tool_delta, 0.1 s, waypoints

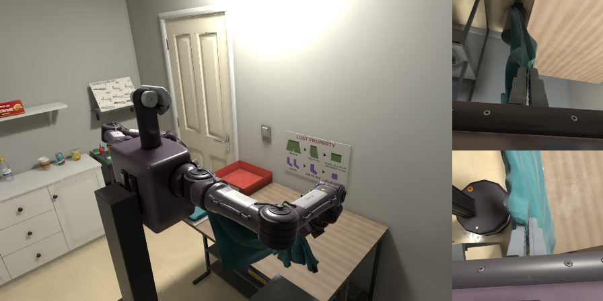R 226 741 907, -35 81 47, 81 1 59, 3. L -193 741 1344, 46 81 -37, 62 1 79, 3. Base. Camera 1100, -3 39 92, 100 7 0

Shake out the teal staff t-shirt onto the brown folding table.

R501492496500500500497 L499492496499498500501 B498500500
